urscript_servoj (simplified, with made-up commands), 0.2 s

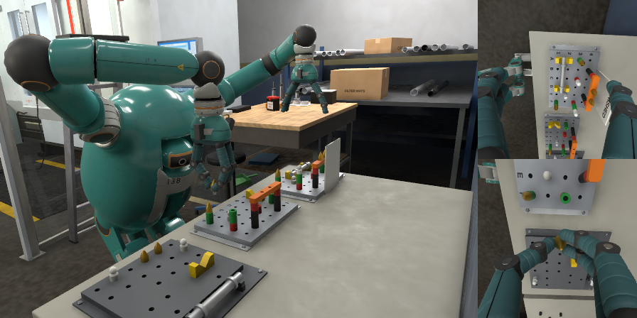R joints 142 79 -105 111 115 -84 50, 458 -225 144, 0 -2 -100, 100 9 0, 5, tips 0 -11 145, 12 10 146, -12 13 146. L joints 137 97 -86 109 -63 104 43, 417 333 226, 0 0 -100, 100 -1 0, 126, tips 0 75 145, 12 -74 147, -12 -74 147. Torso joints 407. Base. Camera 908 -757 390, -56 78 -27, 82 57 -4
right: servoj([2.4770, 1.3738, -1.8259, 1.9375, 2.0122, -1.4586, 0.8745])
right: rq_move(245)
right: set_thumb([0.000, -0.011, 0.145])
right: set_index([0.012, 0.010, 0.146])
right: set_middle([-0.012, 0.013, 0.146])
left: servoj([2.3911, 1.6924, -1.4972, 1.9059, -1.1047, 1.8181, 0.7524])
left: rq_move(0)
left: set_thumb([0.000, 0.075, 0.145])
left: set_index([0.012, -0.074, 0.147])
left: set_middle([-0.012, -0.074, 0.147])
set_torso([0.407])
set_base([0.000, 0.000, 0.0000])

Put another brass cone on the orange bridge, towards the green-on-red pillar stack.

right: servoj([2.4636, 1.2368, -1.7901, 1.8579, 2.0323, -1.4392, 0.9670])
right: rq_move(255)
right: set_thumb([0.000, -0.002, 0.142])
right: set_index([0.012, 0.005, 0.144])
right: set_middle([-0.012, 0.006, 0.144])
left: servoj([2.3909, 1.6932, -1.4972, 1.9057, -1.1043, 1.8178, 0.7515])
